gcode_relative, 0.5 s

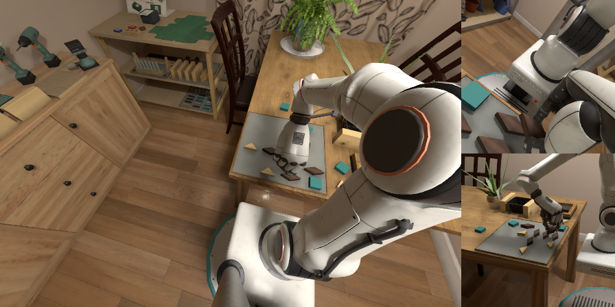R 356 29 87, 0 1 -100, -100 -7 0, 14, tips 21 41 176, 22 90 178, 10 64 90, -14 60 80, -31 59 72. Base. Camera 6 175 668, 50 14 -85, 27 -96 0

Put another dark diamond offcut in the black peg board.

G91 G1 X12.7 Y-120.0 Z-0.4 A0.0 B0.0 C-13.0 S0.1
